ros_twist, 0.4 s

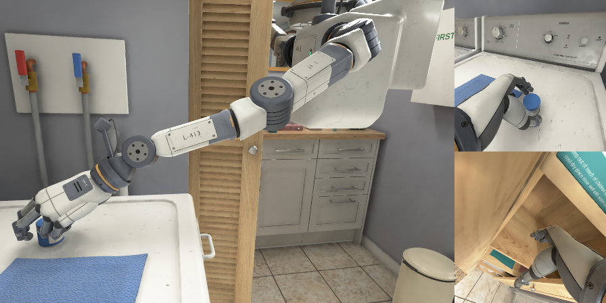R 441 -324 1277, 0 0 -100, 100 0 0, 96, tips 15 -12 123, 21 106 124, 4 106 125, -13 107 122, -28 104 102. L 696 271 975, 44 -37 -82, -74 -66 -10, 58, tips 15 -11 124, 24 -83 125, 7 -83 125, -10 -40 66, -22 -39 59. Camera 471 789 1256, -19 -95 -26, -98 19 4

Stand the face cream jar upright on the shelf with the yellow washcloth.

right_twist: {linear: {x: 0.000, y: 0.000, z: 0.000}, angular: {x: 0.00, y: 0.00, z: 0.00}}
right_gripper: {position: 0.096}
right_thumb: {thumb_x: 0.000, thumb_y: 0.000, thumb_z: 0.000}
right_index: {index_x: 0.000, index_y: 0.000, index_z: 0.000}
right_middle: {middle_x: 0.000, middle_y: 0.000, middle_z: 0.000}
right_ring: {ring_x: 0.000, ring_y: 0.000, ring_z: 0.000}
right_little: {little_x: 0.000, little_y: 0.000, little_z: 0.000}
left_twist: {linear: {x: 0.000, y: 0.000, z: 0.000}, angular: {x: 0.00, y: 0.00, z: 0.00}}
left_gripper: {position: 0.046}
left_thumb: {thumb_x: -0.001, thumb_y: -0.015, thumb_z: 0.000}
left_index: {index_x: 0.000, index_y: 0.014, index_z: 0.000}
left_middle: {middle_x: 0.000, middle_y: 0.013, middle_z: 0.000}
left_ring: {ring_x: 0.000, ring_y: 0.000, ring_z: 0.000}
left_little: {little_x: 0.000, little_y: 0.000, little_z: 0.000}
